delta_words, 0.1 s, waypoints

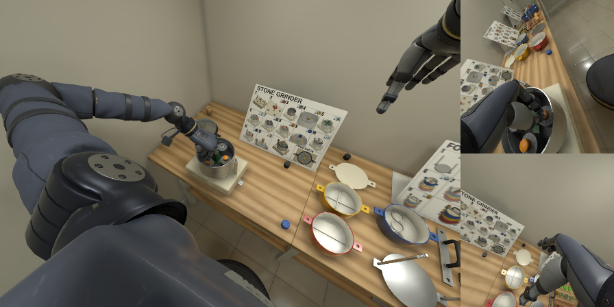R 319 194 309, 0 100 0, 64 0 77, 96, tips 15 -12 123, 21 106 124, 4 106 125, -13 107 122, -28 104 102. L -89 557 416, 0 100 0, -96 -1 27, 0, tips 14 -39 124, 17 -48 125, 6 -44 69, -10 -41 61, -21 -40 55. Base. Head 40 52. Camera 713, 0 78 62, 100 0 0

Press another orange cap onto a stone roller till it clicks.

R down 1 away 3 tipaway 0t500500500 L left 1 down 13 away 1 tipaway 0t501490497i501507498m500500499r500500500l501500499 B500500500 E500500
